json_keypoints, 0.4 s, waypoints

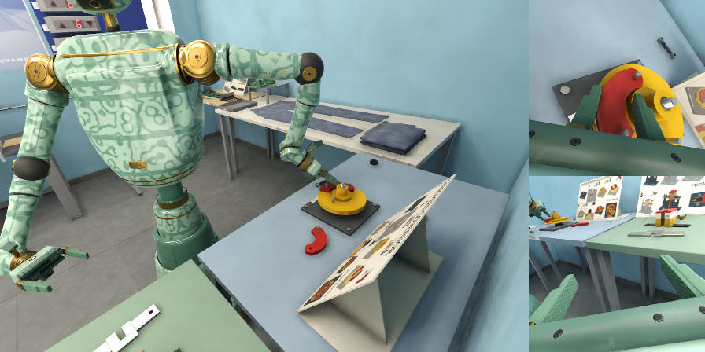R 385 -165 43, 15 99 -7, 99 -14 7, 110. L 15 663 87, 10 79 -60, 96 8 26, 41. Base. Camera 828 467 590, -86 -8 -50, -5 100 -7
{"right": {"points": [367.0, -283.0, 51.5, 320.5, -155.3, 38.3, 448.8, -173.8, 47.9]}, "left": {"points": [3.0, 567.7, 159.1, 44.2, 665.2, 94.9, -14.4, 660.6, 79.0]}, "base": [0.0, 0.0, 0.000]}

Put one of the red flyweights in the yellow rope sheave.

{"right": {"points": [367.2, -282.9, 51.4, 320.7, -155.3, 38.2, 449.0, -173.8, 47.8]}, "left": {"points": [32.5, 563.1, 158.2, 55.2, 666.6, 94.3, -1.3, 651.4, 78.3]}}
